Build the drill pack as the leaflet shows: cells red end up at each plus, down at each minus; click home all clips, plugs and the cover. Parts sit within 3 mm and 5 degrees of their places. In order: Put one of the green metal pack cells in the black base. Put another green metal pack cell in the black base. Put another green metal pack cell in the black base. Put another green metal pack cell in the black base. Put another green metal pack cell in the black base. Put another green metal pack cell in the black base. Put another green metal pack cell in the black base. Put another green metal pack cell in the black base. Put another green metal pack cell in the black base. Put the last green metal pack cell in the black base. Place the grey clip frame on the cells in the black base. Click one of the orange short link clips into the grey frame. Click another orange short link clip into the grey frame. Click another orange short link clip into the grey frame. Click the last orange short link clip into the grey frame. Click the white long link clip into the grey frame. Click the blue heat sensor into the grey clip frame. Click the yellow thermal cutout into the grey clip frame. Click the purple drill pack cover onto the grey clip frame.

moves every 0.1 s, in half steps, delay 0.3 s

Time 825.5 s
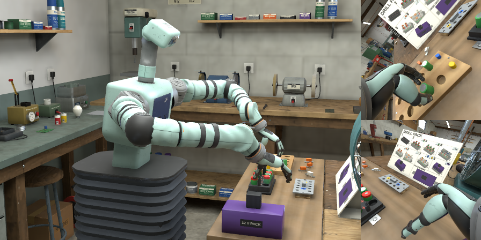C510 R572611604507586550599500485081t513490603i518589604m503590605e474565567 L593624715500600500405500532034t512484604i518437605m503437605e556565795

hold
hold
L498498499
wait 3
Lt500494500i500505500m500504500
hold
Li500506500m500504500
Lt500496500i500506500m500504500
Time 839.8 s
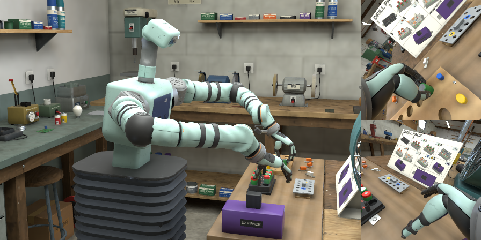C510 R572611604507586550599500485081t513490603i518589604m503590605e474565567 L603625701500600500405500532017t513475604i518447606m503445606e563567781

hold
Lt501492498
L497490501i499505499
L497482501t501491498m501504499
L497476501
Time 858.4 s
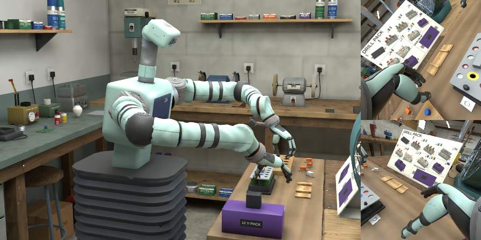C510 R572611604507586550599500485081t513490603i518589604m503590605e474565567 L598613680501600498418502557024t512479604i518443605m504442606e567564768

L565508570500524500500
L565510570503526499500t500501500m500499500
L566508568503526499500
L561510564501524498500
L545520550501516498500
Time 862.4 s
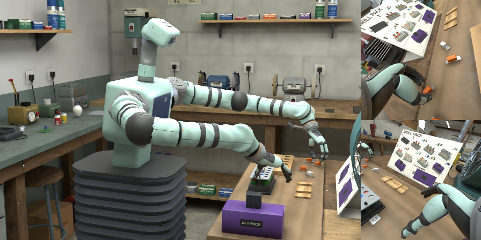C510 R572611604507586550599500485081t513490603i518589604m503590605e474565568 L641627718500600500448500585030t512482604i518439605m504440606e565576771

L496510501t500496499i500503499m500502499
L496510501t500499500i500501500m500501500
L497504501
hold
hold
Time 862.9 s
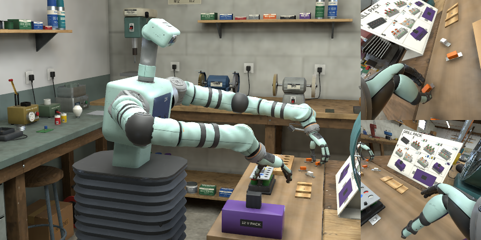C510 R572611604507586550599500485081t513490603i518589604m503590605e474565568 L642630718500600500447500585027t513480604i518441605m504441605e565577769

hold
L496496501i500501500m500501500
Lt500495499i500504499m500502499
L496496501t500499500i500502500m500503500
Lt500496500i500505500m500505500
hold
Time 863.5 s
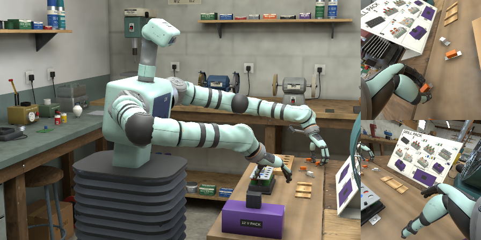C510 R572611604507586550599500485081t513490603i518589604m503590605e474565568 L642631718500600500447500585026t513480604i518441605m504442606e565578769

Lt500497501i500505500m500505500
Lt500497500i500505500m500505500
Lt500497500i500505500m500505500
Lt500495500i500505500m500506500
Li500505500m500506500
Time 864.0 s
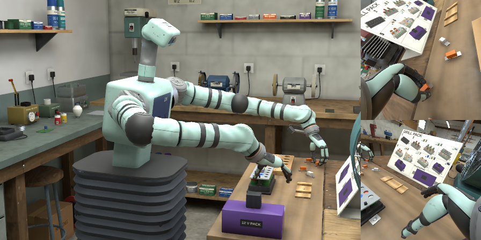C510 R572611604507586550599500485081t513490603i518589604m503590605e474565568 L642631718500600500447500585016t513476604i518447605m504448605e565578769

Lt500499500i500503500m500502500
Lt500492497i499505498m500502498
Lt501484494i499509496m500504497
Lt502479491i499512494m500506496
Lt502480493
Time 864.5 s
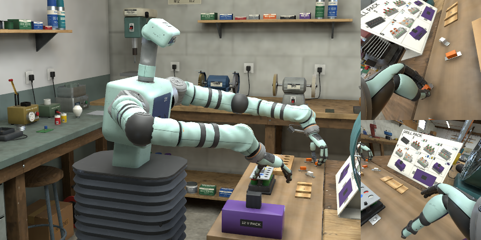C510 R572611604507586550599500485081t513490603i518589604m503590605e474565568 L642631718500600500447500585009t513474605i518452606m504453606e565578769

Li499513495m501508497
Lt502481493
hold
hold
L496490501
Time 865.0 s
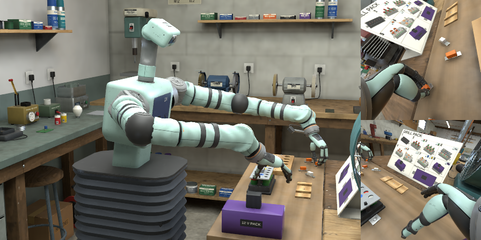C510 R572611604507586550599500485081t513490603i518589604m503590605e474565568 L642631718500600500447500585007t513472604i518453605m504453606e565578769

L496480501
L496468501
L494458500
L483452488
L467452472500498500500e500470519
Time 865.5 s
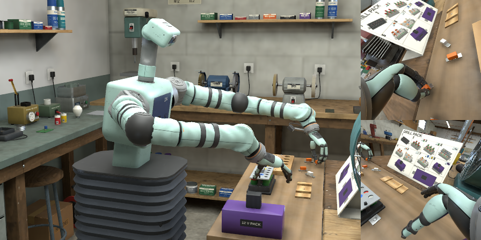C510 R572611604507586550599500485081t513490603i518589604m503590605e474565568 L642628718500600500447500585007t513472604i518453605m504453606e565577770

L449464458500488500500e498468527
L436478445499478502500e496472524
L432484438499476502500
L432486438499476502500
L432482438499474502500
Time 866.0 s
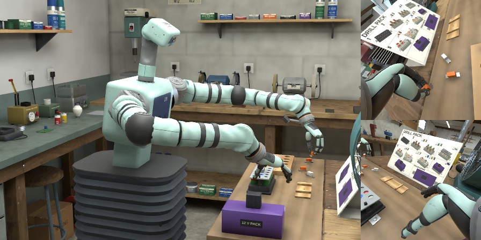C510 R572611604507586550599500485081t513490603i518589604m503590605e474565568 L633618711500600500441500581007t513472604i518453605m504453606e564570776

L432482438500474500500
L430484437498474499500
L430486437497474501500
L430486437499474502500
L432486438499474502500m500508495
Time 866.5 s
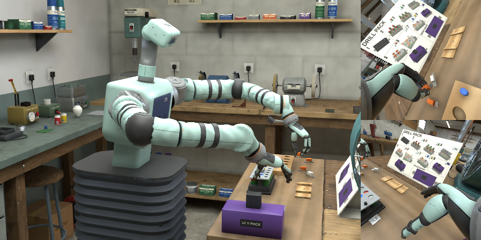C510 R572611604507586550599500485081t513490603i518589604m503590605e474565568 L615615693501600501424500565007t513472604i518453605m504453606e565562776

L430486437499474502500
L428484436500474500500
L429484439500474500500
L433486442500476500500
L444496452500484500500
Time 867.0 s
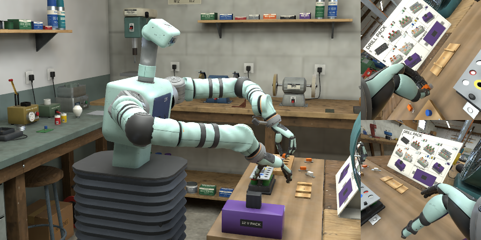C510 R572612604507586550599500485081t513490603i518589604m503590605e474565568 L596612675500600500410500543007t513472604i518453605m504453605e568559762

L459508465
L478514484
L491516495
L496518501
L497516501
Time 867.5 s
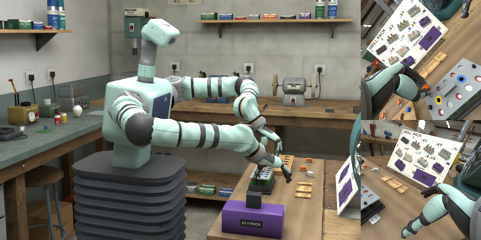C510 R572612604507586550599500485081t513490603i518589604m503590605e474565568 L582612661500600500405500530007t513472604i518453605m504453605e568556743

L497508501
Lt503481492i499513494
hold
hold
hold
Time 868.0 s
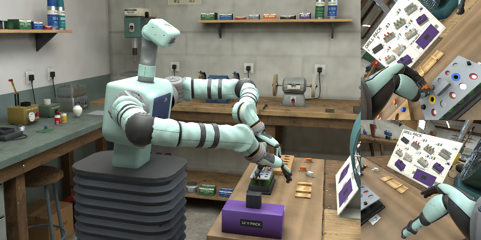C510 R572611604507586550599500485081t513490603i518589604m503590605e474565568 L581616661500600500405500530007t513472604i518453605m504453605e568559742

hold
L499498504
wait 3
L499498504499498497500
L499500504495498496500
L499502504493498496500
L501502503496498494500e500500500
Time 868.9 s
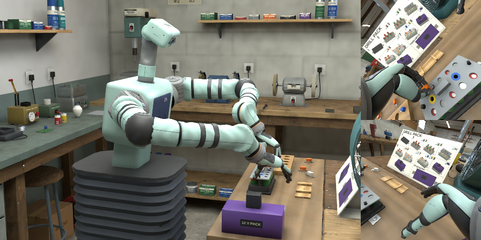C510 R572611604507586550599500485081t513490603i518589604m503590605e474565568 L581616661500600500405500530007t513472604i519453605m504453605e568559742

hold
hold
hold
L499500504
L499502504
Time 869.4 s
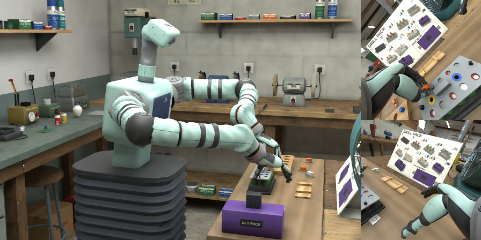C510 R572611604507586550599500485081t513490603i518589604m503590605e474565568 L582617661504600496404505529007t513472604i519453605m504453605e568559742

L499504504
L499504502
hold
L497500503
Lt504480493m499507497
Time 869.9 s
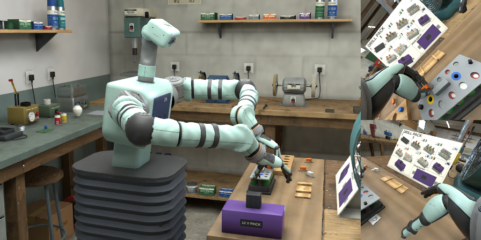C510 R572611604507586550599500485081t513490603i518589604m503590605e474565568 L582618661504600497404505528006t513472604i519453605m504453605e568559742

hold
Lt504477491i498514494m500508497
L499500502t504474489i498517492m501509496
L499504502t504473488
L499506504m500510495
L499508504
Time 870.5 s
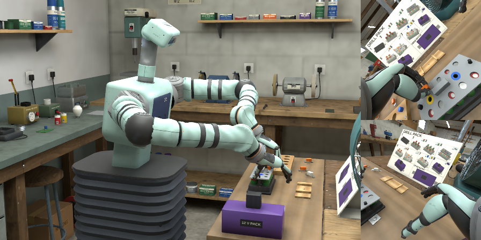C510 R572611604507586550599500485081t513490603i518589604m503590605e474565568 L582618661504600497404505528006t514472604i519453605m503453605e568560742

hold
L501510504
Li502518492
hold
hold
L499510504
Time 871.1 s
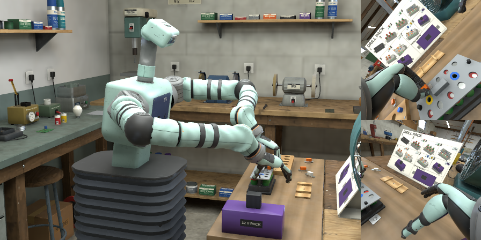C510 R572611604507586550599500485081t513490603i518589604m503590605e474565568 L581619661504600496404505529006t512472604i514453605m503453605e568560742

Lt503473488i497516492m501509496
L497508501
L497504501
L499502504
L499500504
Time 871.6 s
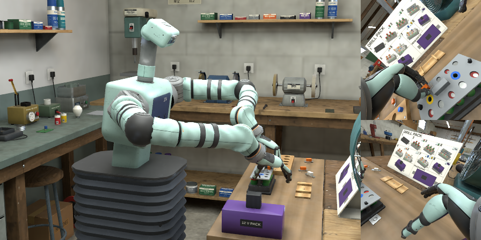C510 R572611604507586550599500485081t513490603i518589604m503590605e474565568 L582619661504600496404505529006t514472604i518453605m504453605e568560742

L499496504i500517492
L499494504
hold
hold
L499494502
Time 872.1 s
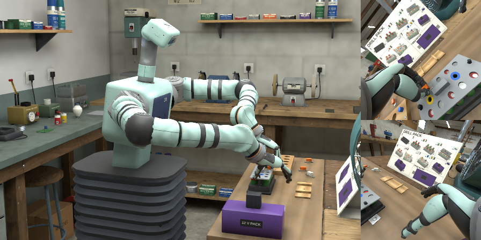C510 R572612604507586550599500485081t513490603i518589604m503590605e474565568 L582618661504600497404504529006t513472604i517453605m504453605e568560742

L499492502
hold
hold
L497496503
hold
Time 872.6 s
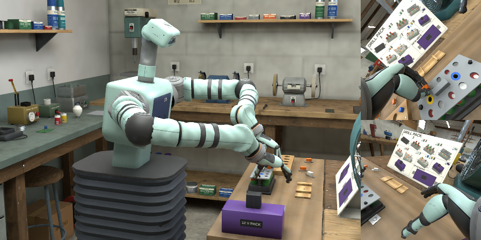C510 R572611604507586550599500485081t513490603i518589604m503590605e474565568 L582618661504600497404505528006t513472604i518453605m504453605e568559742

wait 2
L499500502
hold
L499500504
L499502504
hold
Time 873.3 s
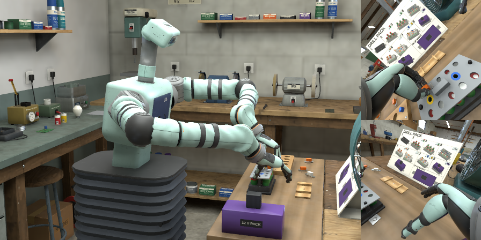C510 R572611604507586550599500485081t513490603i518589604m503590605e474565568 L582618661504600497404505528006t513472604i518453605m504453605e568559742

hold
Lt502480492i499513494m500507496
Lt501493498i500505498m500503499
Lt500501500i500499500m500499500
Lt500501500i499499500m500499500
L497498501t500502500i499498500m500498500
Lt500502500i500498500m500498500
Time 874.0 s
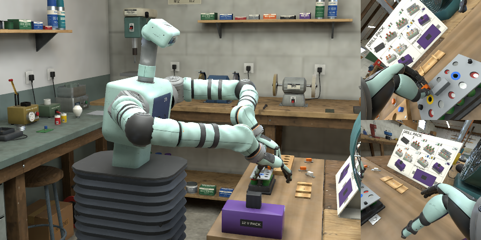C510 R572611604507586550599500485081t513490603i518589604m503590605e474565568 L582618661504600497404505528007t514473604i519453605m504453606e568560742

Lt500504500i500496500m500496500
hold
Lt500501500i500496500m500496500
Lt500499500
L499496504
L499490504
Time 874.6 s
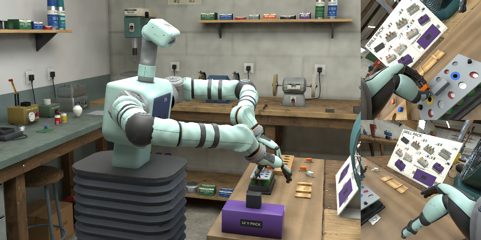C510 R572611604507586550599500485081t513490603i518589604m503590605e474565568 L582618661504600497404505528016t513477604i518448605m504448606e568560742

L499480502
L497466501
L497460503t499499500
L499472504
hold
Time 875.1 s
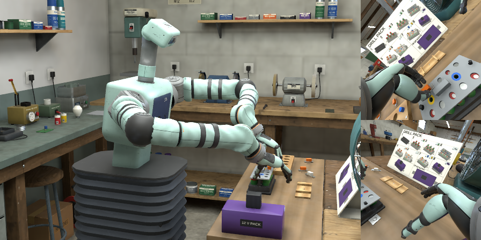C510 R572611604507586550599500485081t513490603i518589604m503590605e474565568 L582617661504600497404505529018t513476604i518446605m504446606e568559742

hold
hold
L512490514
L524484529498502499500t500501500
L529490535500514500500
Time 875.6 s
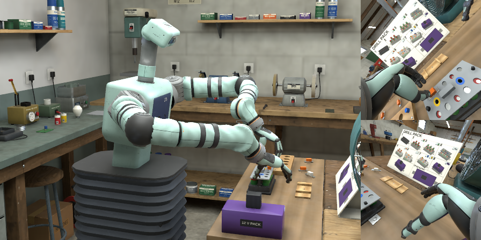C510 R572612604507586550599500485081t513490603i518589604m503590605e474565568 L582611661504600497404505528017t512475604i518446605m504446606e568555743

L527498532502526501500i499499500m500499500
L526504530500530500500
L526506530500532500500t500501500
L526506530502532501500
L526506530502532501500i500499500m500499500
